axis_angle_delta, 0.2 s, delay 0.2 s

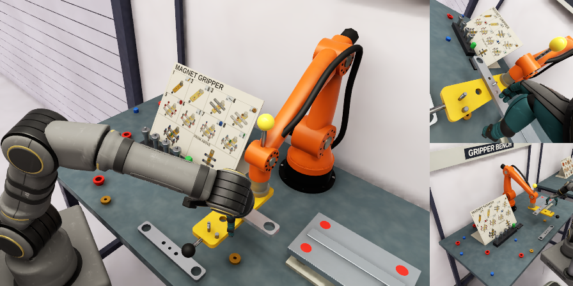R 453 -197 201, 1 0 -100, 80 60 0, 60, tips 13 3 104, 18 75 105, 4 76 105. Base. Camera 146 -597 782, 42 68 -60, 86 -52 1

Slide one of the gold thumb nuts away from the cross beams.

position: -0.3 -5.1 -2.5; rotation: 0.01 0.01 1.00 20.0; gripper: 6.0; thumb: 0.0 0.0 0.0; index: 0.0 0.0 0.0; middle: 0.0 0.0 0.0
base: 0.0 0.0 0.0
